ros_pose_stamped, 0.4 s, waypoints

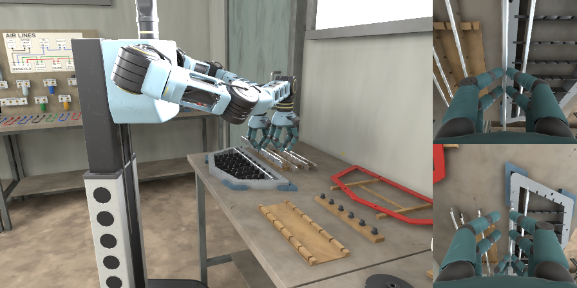R 490 105 129, 0 0 -100, -94 -34 0, 13, tips 19 -15 131, 19 14 131, -19 14 131, -19 -14 131. L 419 254 85, 1 0 -100, -94 -34 -1, 1, tips 19 8 130, 19 -9 130, -19 -9 130, -19 8 130. Base. Camera 289 -970 467, -4 96 -29, 100 3 -2
right_pose: {position: {x: 0.4904, y: 0.1053, z: 0.1291}, orientation: {x: -0.819, y: 0.573, z: 0.001, w: 0.001}}
right_gripper: {position: 0.0127}
right_thumb: {thumb_x: 0.0188, thumb_y: -0.0146, thumb_z: 0.1310}
right_index: {index_x: 0.0186, index_y: 0.0143, index_z: 0.1310}
right_middle: {middle_x: -0.0186, middle_y: 0.0142, middle_z: 0.1311}
right_ring: {ring_x: -0.0186, ring_y: -0.0144, ring_z: 0.1309}
left_pose: {position: {x: 0.4192, y: 0.2539, z: 0.0852}, orientation: {x: -0.818, y: 0.575, z: -0.003, w: 0.004}}
left_gripper: {position: 0.0014}
left_thumb: {thumb_x: 0.0185, thumb_y: 0.0083, thumb_z: 0.1299}
left_index: {index_x: 0.0186, index_y: -0.0093, index_z: 0.1304}
left_middle: {middle_x: -0.0186, middle_y: -0.0092, middle_z: 0.1303}
left_ring: {ring_x: -0.0186, ring_y: 0.0084, ring_z: 0.1304}
base: {forward: 0.0000, left: 0.0000, turn_left: 0.000}

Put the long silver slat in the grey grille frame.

right_pose: {position: {x: 0.4910, y: 0.1058, z: 0.1288}, orientation: {x: -0.817, y: 0.577, z: -0.001, w: -0.001}}
right_gripper: {position: 0.0124}
right_thumb: {thumb_x: 0.0188, thumb_y: -0.0138, thumb_z: 0.1312}
right_index: {index_x: 0.0186, index_y: 0.0138, index_z: 0.1313}
right_middle: {middle_x: -0.0186, middle_y: 0.0143, middle_z: 0.1311}
right_ring: {ring_x: -0.0186, ring_y: -0.0139, ring_z: 0.1309}
left_pose: {position: {x: 0.3611, y: 0.2142, z: 0.0739}, orientation: {x: -0.816, y: 0.578, z: 0.000, w: 0.002}}
left_gripper: {position: 0.0000}
left_thumb: {thumb_x: 0.0185, thumb_y: -0.0109, thumb_z: 0.1188}
left_index: {index_x: 0.0186, index_y: 0.0201, index_z: 0.1109}
left_middle: {middle_x: -0.0186, middle_y: 0.0200, middle_z: 0.1108}
left_ring: {ring_x: -0.0186, ring_y: -0.0208, ring_z: 0.1110}
